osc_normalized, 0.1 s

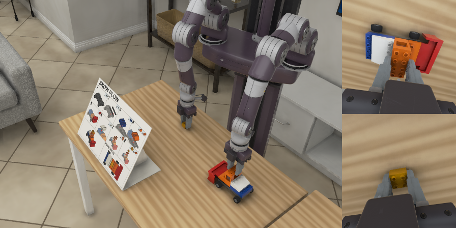R 248 -202 21, 0 0 -100, -43 -90 0, 31. L 471 144 111, 0 0 -100, -30 -95 0, 31. Base. Camera 1410 420 1159, -66 -40 -63, -53 85 1

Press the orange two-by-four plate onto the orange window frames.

[0.000, 0.000, 0.000, 0.000, 0.000, 0.000, 0.60, 0.000, 0.000, 0.000, 0.000, 0.000, 0.000, 0.60, 0.000, 0.000, 0.000]
